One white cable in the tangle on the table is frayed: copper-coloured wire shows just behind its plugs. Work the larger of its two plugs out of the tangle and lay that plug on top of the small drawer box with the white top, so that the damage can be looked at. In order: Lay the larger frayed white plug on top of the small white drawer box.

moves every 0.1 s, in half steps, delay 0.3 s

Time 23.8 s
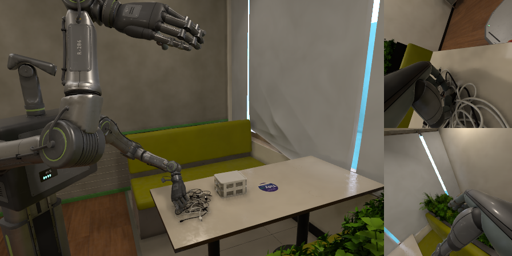C514 R494481419562552558572489432114t518487647i525624648m505625649r485625645l467623622e431537380 L482694555541591493518500598004t520460627i522430629m508446574r488449567l474450560e396624622

hold
hold
L502494499
L506486499
L510476497
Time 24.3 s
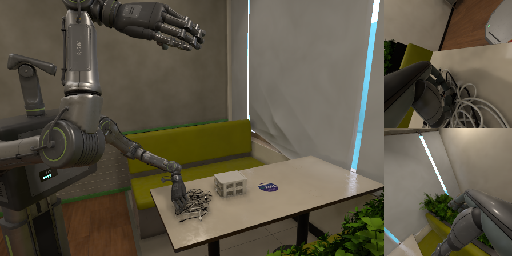C514 R494481419562552558572489432114t518487647i525624648m505625649r485625645l467623622e431537380 L482694555541591493518500598003t520460627i522430629m508446574r488449566l474450560e396624622

L511470496
L510460494
L510450494
L510438494
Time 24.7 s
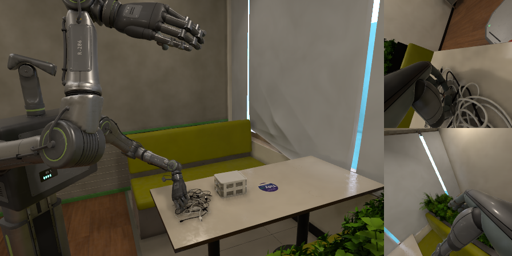C514 R495481419562552558572489432114t518487647i525624648m505625649r485625645l467623622e431537380 L483691555541591493518500598003t520459627i522430629m508446574r488449566l474450560e398622623

L511434496
L511438498
L508450498
L503466498
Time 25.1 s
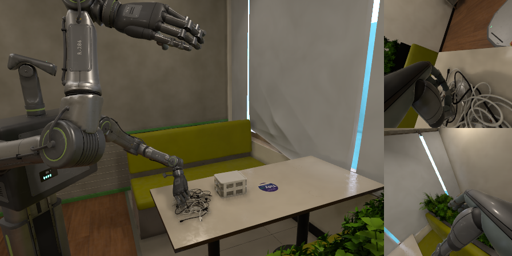C514 R494481419562552558572489432114t518487647i525624648m505625649r485625645l467623622e431537380 L485683554541591493518500598003t520459627i522430629m508446574r488449566l474450560e402616627

L501482497
hold
hold
hold
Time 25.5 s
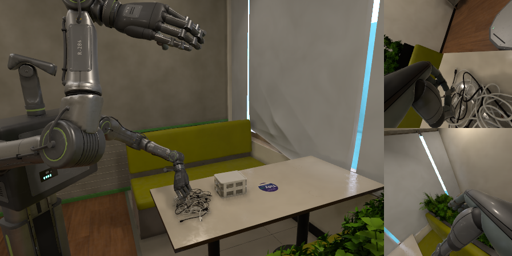C514 R494481419562552558572489432114t518487647i525624648m505625649r485625645l467623622e431537380 L486676554541591493518500598003t520459627i522430629m508446574r488449566l474450560e405610629

hold
L510488508500492500500
L526476520500484500500
L550458537498474501500
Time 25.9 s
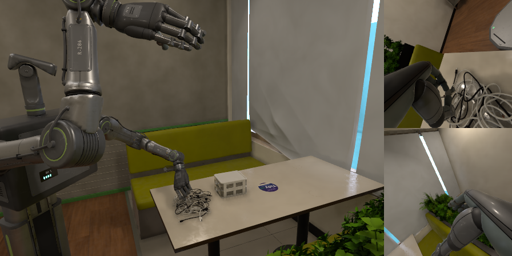C514 R494481419562552558572489432114t518487647i525624648m505625649r485625645l467623622e431537380 L487676554541591492518500598003t520459627i522430629m508446574r488449566l474450560e405610629

L571446548498466501500
L586436558499458503500
L591434559499454503500
L595432562499452503500
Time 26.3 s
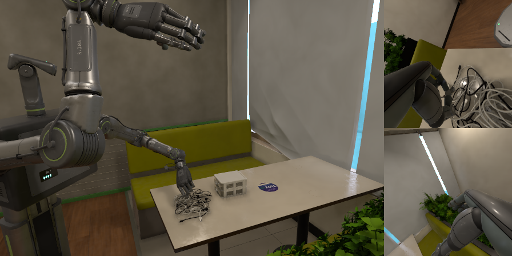C514 R494481419562552558572489432114t518487647i525624648m505625649r485625645l467623622e431537380 L493672559541591497506501600003t520459627i522430629m508446574r488449566l474450560e408603632

L596434564498452501500
L596436564498452501500
L596438564498454501500
L595444565499454503500
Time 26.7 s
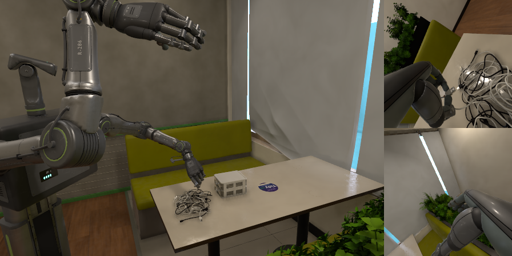C514 R495481419562552558572489432114t518487647i525624648m505625649r485625645l467623622e431537380 L508662569538592506481501598003t521459627i522430629m508446574r488449566l474450560e416591634

L594450563499456503500
L596462559499458503500
L600470554500460500500
L602474553500460500500
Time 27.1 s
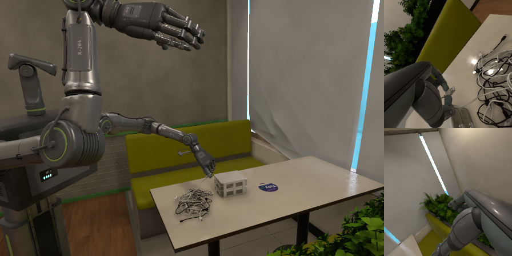C514 R494481419562552558572489432114t518487647i525624648m505625649r485625645l467623622e431537380 L524653580533593514457502590003t521459627i522430629m508446574r488449566l474450560e423586633

L603474555500460500500
L603474555501460502500
L603476555501462502500
L605476554501462502500
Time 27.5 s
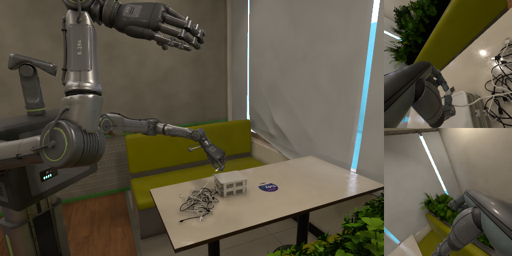C514 R495481419562552558572489432114t518487647i525624648m505625649r485625645l467623622e431537380 L542648591527594521436502577003t521459627i522430629m508446574r488449566l474450560e431590628

L605478551501462502500
L605478554501460502500
L598484551501462502500
L565508535501470502500
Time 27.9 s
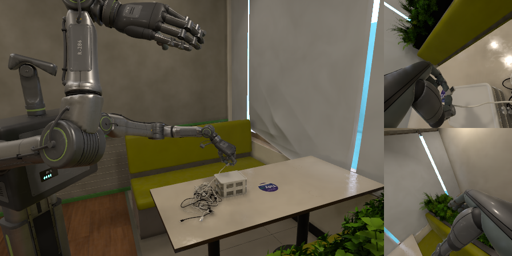C514 R494481419562552558572489432114t518487647i525624648m505625649r485625645l467623622e431537380 L557645599522594525423501563003t521459627i522430629m508446574r488449566l474450560e444595618

L526538517503480501500
L487564501
L464578491
L455580487501498497500
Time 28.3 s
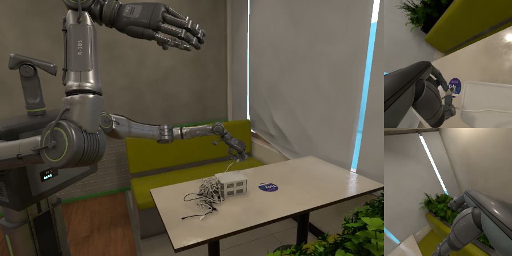C514 R495481419562553558572490432114t518487647i525624648m505625649r485625645l467623622e431537380 L570646606515595527412500548003t521459627i522430629m508446574r488449566l474450560e455597607

L452580487
L457568483
L463556485
L471538487
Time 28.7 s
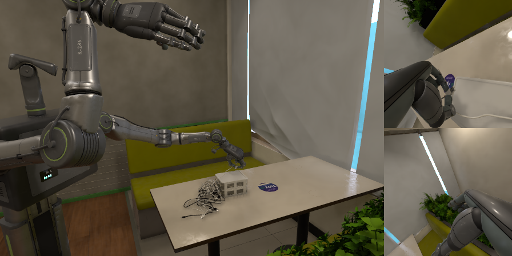C514 R494481419562552558572489432114t518487647i525624648m505625649r485625645l467623622e431537380 L564659604515595528411500546003t521459627i522430629m508446574r488449566l474450560e450604608

L474528488
L476520491
L478516490
hold
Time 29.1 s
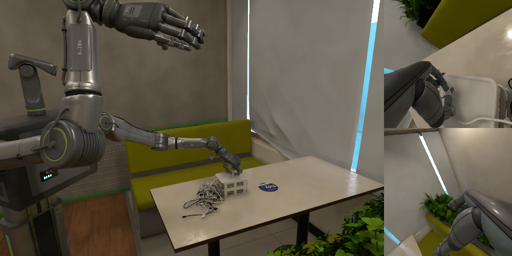C514 R495481419562552558572489432114t518487647i525624648m505625649r485625645l467623622e431537380 L559667602515595528411500546003t521459627i522430629m508446574r488449566l474450560e445609609

hold
L495500499
hold
hold
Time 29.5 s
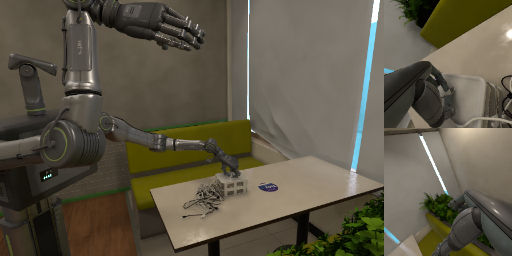C514 R494481419562552558572489432114t518487647i525624648m505625649r485625645l467623622e431537380 L557669601515595528411501546003t521459627i522430629m508446574r488449566l474450560e443610610

hold
hold
hold
hold
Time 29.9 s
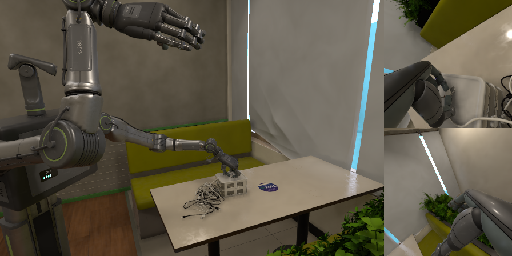C514 R494481419562552558572489432114t518487647i525624648m505625649r485625645l467623622e431537380 L557669601515595528411501546003t521459627i522430629m508446574r488449566l474450560e443610610

hold
L493498500t500495498
L490498499t500498499i500502499
L488496500t500501500i500499500
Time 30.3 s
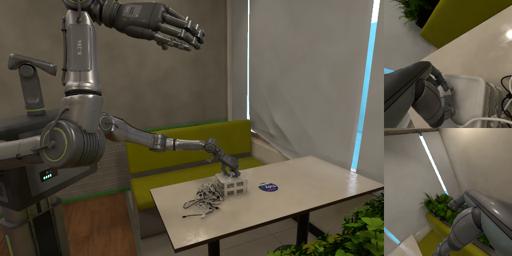C514 R494481419562552558572489432114t518487647i525624648m505625649r485625645l467623622e431537380 L557669601515595528411501546003t521459627i522430629m508446574r488449566l474450560e443610610

L487496501
L487494501t500501500i500499500
L489496502t500501500i500499500
L489496502t500503500i500497500
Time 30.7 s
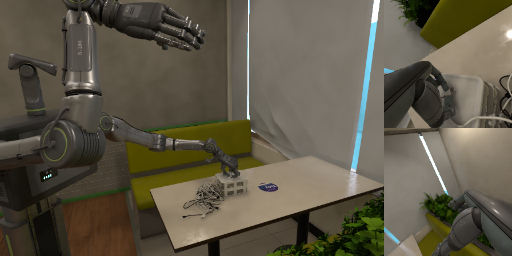C514 R494481419562552558572489432114t518487647i525624648m505625649r485625645l467623622e431537380 L556669601515595528411500546005t520461627i522429629m508446574r488449566l474450560e442610611

L489496502t500507501i499493500m500501503r500501502l500501502
L488496500t500507501i499493500m500502508r500504504l501504504
L487498498i499495500m500502509r500501505l500501505
L490498499m500500507r500501504l501501503
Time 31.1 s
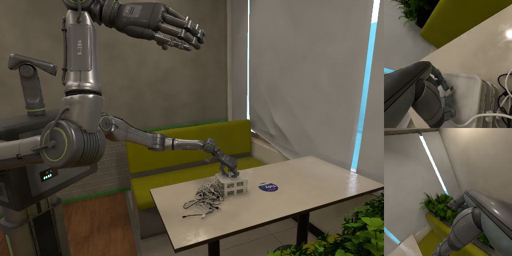C514 R494481419562552558572489432114t518487647i525624648m505625649r485625645l467623622e431537380 L554669602515595528411500546013t520466628i521423629m508447576r488450568l474451562e441610612

Lm500500506l500499504
Lr500499504l500500504
Lr500499504
Li499500501r500500502
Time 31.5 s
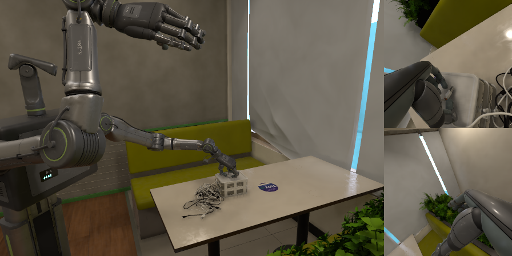C514 R494481419562552558572489432114t518487647i525624648m505625649r485625645l467623622e431537380 L553669602515595528411500546016t520468628i521420629m508449587r488451573l474453567e439610613

Lr500501502l501500501
L495496499t500504500i499496501
L493498500t499507500i498491500r500501502l501501501
L490498499i498490500
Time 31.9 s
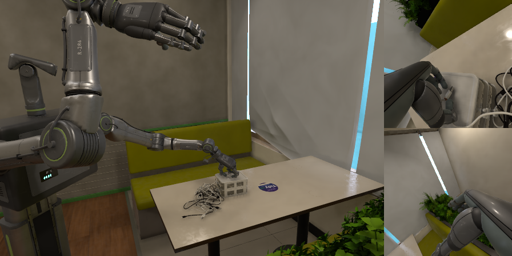C514 R494481419562552558572489432114t518487647i525624648m505625649r485625645l467623622e431537380 L553669602515595528411500546016t520468628i520420630m508449588r488451576l474453569e439610613

L488498500i499493500
L488498500i499496500
L488498500
Li499500500
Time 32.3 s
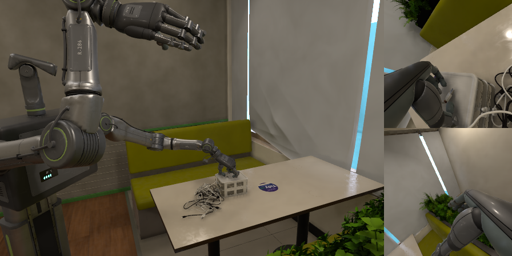C514 R494481419562552558572489432114t518487647i525624648m505625649r485625645l467623622e431537380 L552669602515595528411500546028t519475628i519411629m508449588r488452578l475454571e439609614

L491498501i500502500
L491496501i500503500
Li500503500
Li500503500
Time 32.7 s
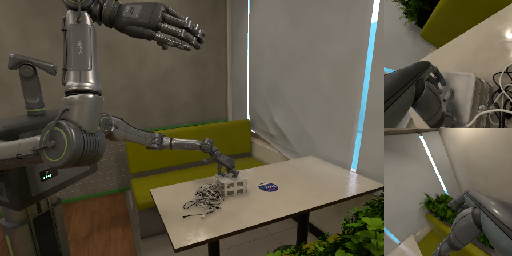C514 R494481419562552558572489432114t518487647i525624648m505625649r485625645l467623622e431537380 L551669602515595528411501546029t519475628i519409629m508449588r488452578l475454571e438609615

hold
hold
Li500501500
hold
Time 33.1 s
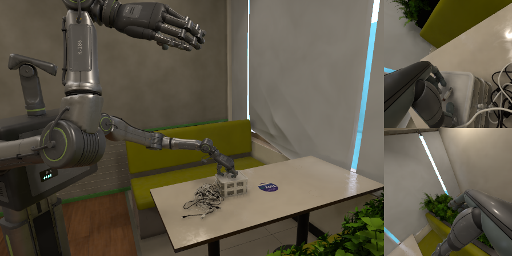C514 R494481419562552558572489432114t518487647i525624648m505625649r485625645l467623622e431537380 L550669602515595528411500546027t519475628i519413629m508449588r488452578l475454571e437609616

hold
L496488498
L496478498
L496464498
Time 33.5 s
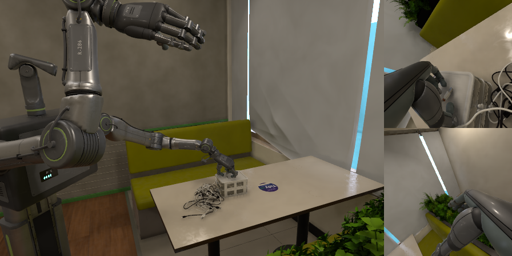C514 R494481419562552558572489432114t518487647i525624648m505625649r485625645l467623622e431537380 L550669602515595528411500546026t519475628i520414629m508449588r488452578l475454571e437609616

L497456499
L496444498
L492432498501502502500
L481418492500510500500
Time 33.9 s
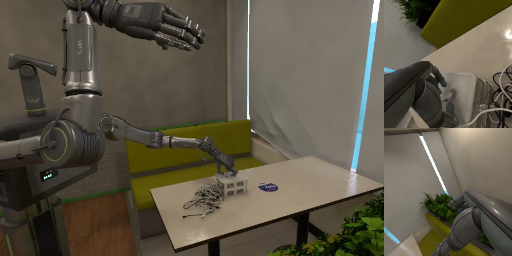C514 R494481419562552558572489432114t518487647i525624648m505625649r485625645l467623622e431537380 L550665602515595528411500546026t519475628i520414629m508449588r488452578l475454571e437606617

L469408488500520500500
L456404485500528500500
L450406483500530500500
L457420486498526501500
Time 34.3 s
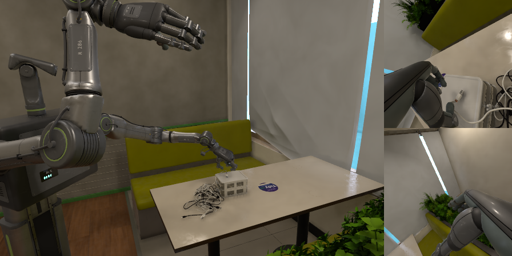C514 R495481419562552558572489432114t518487647i525624648m505625649r485625645l467623622e431537380 L549654601516595528413500550026t519475628i520414629m508449588r488452578l475454571e436597622

L468440489498520501500
L480464493
L489482497
hold
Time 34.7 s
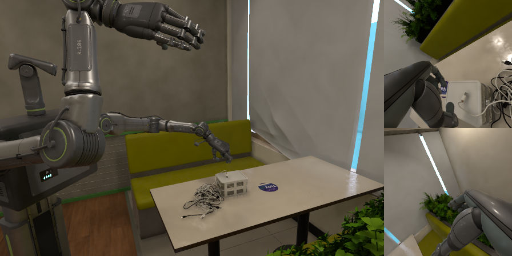C514 R494481419562552558572489432114t518487647i525624648m505625649r485625645l467623622e431537380 L542640599520594526422500562026t519475628i520414629m508449588r488452578l475454571e432582630

hold
hold
hold
hold
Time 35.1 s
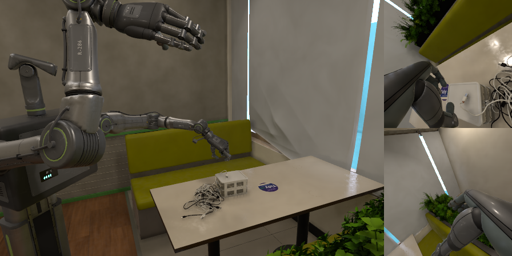C514 R495481419562552558572489432114t518487647i525624648m505625649r485625645l467623622e431537380 L542639598521595525423500564026t519475628i520414629m508449588r488452578l475454571e432579630

hold
L497496499
hold
hold
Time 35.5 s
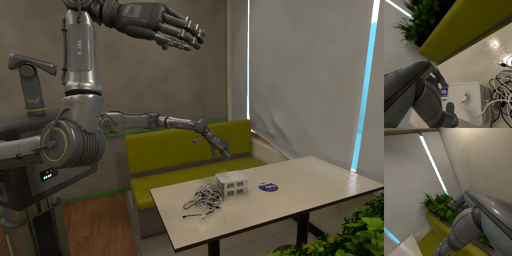C514 R494481419562552558572489432114t518487647i525624648m505625649r485625645l467623622e431537380 L541639598521595524423500564026t519475628i520414629m508449588r488452578l475454571e432579631

hold
hold
hold
hold
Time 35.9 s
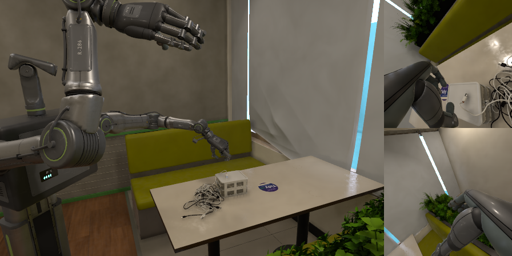C514 R495481419562552558572489432114t518487647i525624648m505625649r485625645l467623622e431537380 L541639598520595524423500564026t519475628i520414629m508449588r488452578l475454571e432579630

done
